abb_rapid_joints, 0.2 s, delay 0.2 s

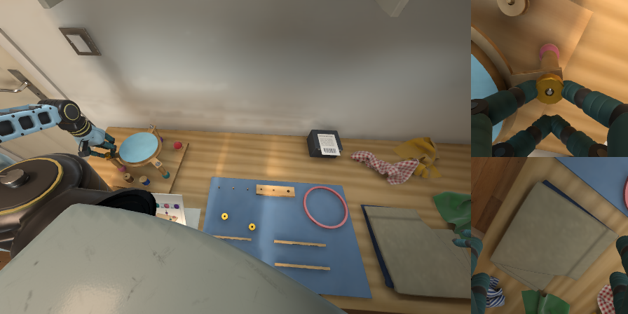R joints 86 94 -88 113 90 -88 -41, 378 -439 282, 0 0 -100, 50 87 0, 112, tips 19 -66 131, 19 66 131, -19 66 131, -19 -66 131. L joints 81 113 -113 88 94 -54 -75, 221 658 140, 6 6 -100, -66 75 0, 14, tips 19 15 130, 19 -15 130, -19 -2 131, -19 6 131. Torso joints 804. Base. Head 29 57. Camera 112 34 710, 47 26 -84, 48 -88 0
T_ROB_R: MoveAbsJ [86.2,94.1,-88.0,112.9,89.7,-88.0,-41.4], vmax, fine, tool0;
T_ROB_R: g_MoveTo 111.7;
T_ROB_R: Set_thumb [18.6,-65.9,131.1];
T_ROB_R: Set_index [18.6,65.7,131.2];
T_ROB_R: Set_middle [-18.6,65.7,131.2];
T_ROB_R: Set_ring [-18.6,-65.7,131.2];
T_ROB_L: MoveAbsJ [81.2,113.0,-113.1,87.8,93.5,-54.1,-74.9], vmax, fine, tool0;
T_ROB_L: g_MoveTo 13.8;
T_ROB_L: Set_thumb [18.5,15.0,129.8];
T_ROB_L: Set_index [18.6,-15.0,129.7];
T_ROB_L: Set_middle [-18.6,-2.2,130.6];
T_ROB_L: Set_ring [-18.6,5.5,131.0];
Set_torso [803.8];
Set_base [0.0,0.0,0.0];
Set_head [28.6,57.3];

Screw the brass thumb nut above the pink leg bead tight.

T_ROB_L: MoveAbsJ [81.2,113.0,-113.0,87.8,94.2,-54.2,-81.7], vmax, fine, tool0;
T_ROB_L: g_MoveTo 0.0;
T_ROB_L: Set_thumb [18.3,8.4,127.6];
T_ROB_L: Set_index [18.6,-3.6,125.8];
T_ROB_L: Set_middle [-18.6,11.3,123.6];
T_ROB_L: Set_ring [-18.6,-8.5,123.9];
Set_base [0.0,0.1,0.0];
Set_head [28.6,57.2];
